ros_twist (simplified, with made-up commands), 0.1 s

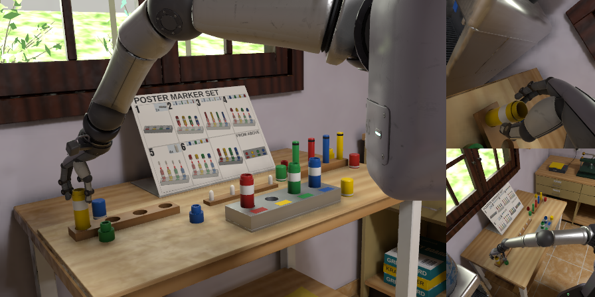R 620 -402 96, 0 0 -100, 89 -46 0, 43, tips 13 12 104, 20 67 105, 5 67 105, -8 34 55. Base. Camera 218 406 365, 12 -97 -21, -99 -11 -4

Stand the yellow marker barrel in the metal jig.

twist: {linear: {x: 0.000, y: 0.000, z: 0.000}, angular: {x: 0.00, y: 0.00, z: 0.00}}
gripper: {position: 0.044}
thumb: {thumb_x: 0.000, thumb_y: 0.000, thumb_z: 0.000}
index: {index_x: 0.000, index_y: 0.000, index_z: 0.000}
middle: {middle_x: 0.000, middle_y: 0.000, middle_z: 0.000}
ring: {ring_x: 0.000, ring_y: 0.000, ring_z: 0.000}
cmd_vel: {linear: {x: 0.000, y: 0.000}, angular: {z: 0.00}}
